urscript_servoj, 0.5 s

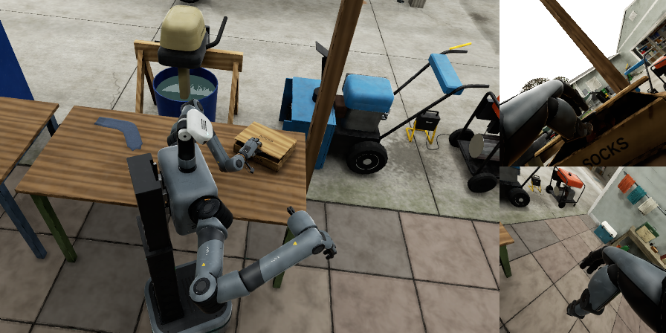R joints 118 139 -97 119 -83 80 -168, 380 -425 403, -8 2 -100, 98 -16 -9, 73, tips 16 2 124, 28 91 125, 6 91 125, -17 91 121. L joints 44 76 -99 111 -27 -94 138, 537 380 118, 61 46 -65, -52 -39 -76, 24, tips 17 -26 124, 25 -67 125, 6 -67 125, -14 -67 121. Torso joints 693. Base. Camera -165 -936 1524, 31 62 -72, 92 -38 7
servoj([2.0529, 2.4343, -1.6945, 2.0821, -1.4524, 1.3939, -2.9284]) # right
rq_move(62) # right
set_thumb([0.016, 0.002, 0.124]) # right
set_index([0.028, 0.091, 0.125]) # right
set_middle([0.006, 0.091, 0.125]) # right
set_ring([-0.017, 0.091, 0.121]) # right
servoj([0.7687, 1.3187, -1.7227, 1.9392, -0.4743, -1.6420, 2.4070]) # left
rq_move(190) # left
set_thumb([0.017, -0.026, 0.124]) # left
set_index([0.025, -0.067, 0.125]) # left
set_middle([0.006, -0.067, 0.125]) # left
set_ring([-0.014, -0.067, 0.121]) # left
set_torso([0.693])
set_base([0.000, 0.000, 0.0000])

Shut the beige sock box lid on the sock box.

servoj([2.0528, 2.4351, -1.6946, 2.0827, -1.4524, 1.3938, -2.9288]) # right
rq_move(61) # right
set_index([0.027, 0.091, 0.125]) # right
set_ring([-0.016, 0.091, 0.121]) # right
servoj([0.7485, 1.2811, -1.7277, 1.8949, -0.4979, -1.6601, 2.4272]) # left
rq_move(194) # left
set_thumb([0.017, -0.027, 0.123]) # left
set_ring([-0.015, -0.068, 0.121]) # left
